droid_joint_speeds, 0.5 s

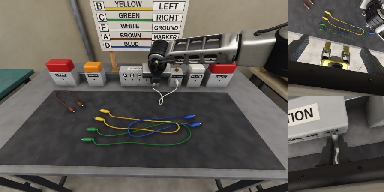R joints 99 16 -109 81 -107 64 73, 587 -49 53, 49 0 -87, 0 -100 0, 12. L joints 146 9 -118 50 -38 115 -142, 430 107 431, 0 0 -100, 0 -100 0, 110. Torso joints 349. Base. Head 0 43. Camera 122 0 386, 73 0 -68, 0 -100 0

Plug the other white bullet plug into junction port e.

[-0.01, -0.02, 0.00, -0.05, 0.01, -0.01, -0.04, 1.00, 0.00, 0.00, 0.00, 0.00, 0.00, 0.00, 0.00, 0.00, 0.000, 0.000, 0.000, 0.000, 0.00, 0.00]
